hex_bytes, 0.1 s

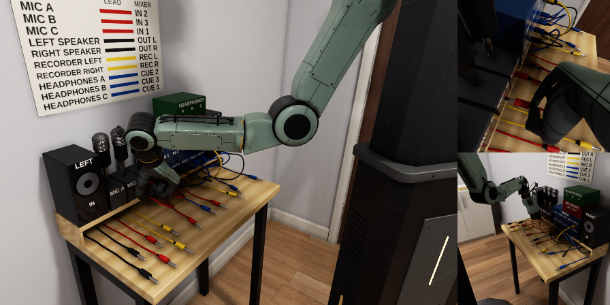R -226 461 730, -42 91 -2, 63 31 71, 0, tips 22 46 129, 25 65 131, 8 54 75, -14 52 67. Base. Camera 539, 1 39 92, 100 -2 0

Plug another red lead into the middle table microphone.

800800800800800800FFF800800800800800800800800800800800800800800800
